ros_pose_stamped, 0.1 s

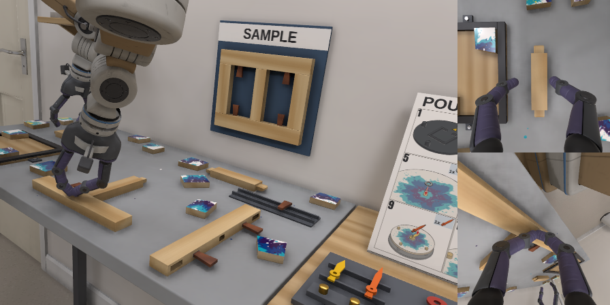R 322 21 851, -15 40 -90, -89 34 30, 0, tips 0 -1 143, 0 8 146. L 401 463 880, -15 38 -91, 93 38 0, 52, tips 0 35 146, 0 -34 146. Base. Camera 187 -614 1125, 57 77 -28, 82 -57 10
right_pose: {position: {x: 0.3220, y: 0.0205, z: 0.8511}, orientation: {x: -0.531, y: 0.818, z: 0.216, w: 0.046}}
right_gripper: {position: 0.0000}
right_thumb: {thumb_x: 0.0000, thumb_y: -0.0012, thumb_z: 0.1426}
right_index: {index_x: 0.0000, index_y: 0.0076, index_z: 0.1460}
left_pose: {position: {x: 0.4013, y: 0.4631, z: 0.8797}, orientation: {x: -0.545, y: -0.812, z: -0.117, w: 0.173}}
left_gripper: {position: 0.0524}
left_thumb: {thumb_x: 0.0000, thumb_y: 0.0348, thumb_z: 0.1458}
left_index: {index_x: 0.0000, index_y: -0.0341, index_z: 0.1460}
base: {forward: 0.0000, left: 0.0000, turn_left: 0.000}

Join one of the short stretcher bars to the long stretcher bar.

right_pose: {position: {x: 0.3203, y: 0.0204, z: 0.8409}, orientation: {x: -0.531, y: 0.819, z: 0.212, w: 0.045}}
right_thumb: {thumb_x: 0.0000, thumb_y: 0.0232, thumb_z: 0.1258}
right_index: {index_x: 0.0000, index_y: -0.0349, index_z: 0.1141}
left_pose: {position: {x: 0.4099, y: 0.4616, z: 0.8642}, orientation: {x: -0.552, y: -0.807, z: -0.118, w: 0.172}}
left_gripper: {position: 0.0532}
left_thumb: {thumb_x: 0.0000, thumb_y: 0.0351, thumb_z: 0.1456}
left_index: {index_x: 0.0000, index_y: -0.0348, index_z: 0.1458}
